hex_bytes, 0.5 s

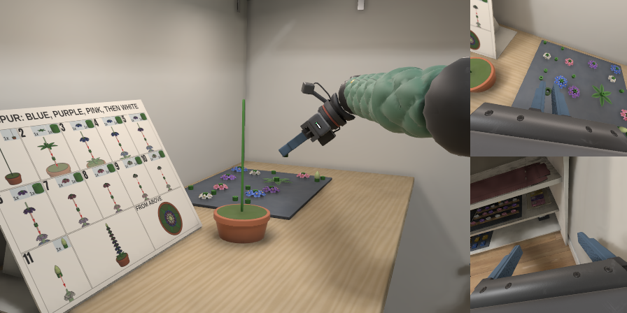R 702 517 1229, -74 54 40, 47 0 88, 110. L 124 177 1062, -73 64 25, 32 0 95, 13. Base. Camera 1082, 0 18 98, 100 -1 0

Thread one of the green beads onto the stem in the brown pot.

800800800800800800000A3C3AC5268F6800731E94800800800
